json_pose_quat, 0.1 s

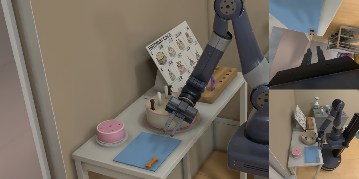R 339 254 942, 13 87 -48, -88 -12 -46, 21. Base. Camera -323 1450 1740, 50 -76 -41, -85 -51 -11
{"arm": {"position": [0.339, 0.254, 0.942], "rotation": [0.463, -0.717, 0.473, 0.218], "gripper": 0.021}, "base": [0.000, 0.000, 0.000]}

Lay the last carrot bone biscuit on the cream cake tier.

{"arm": {"position": [0.354, 0.296, 0.926], "rotation": [0.430, -0.658, 0.548, 0.285]}}
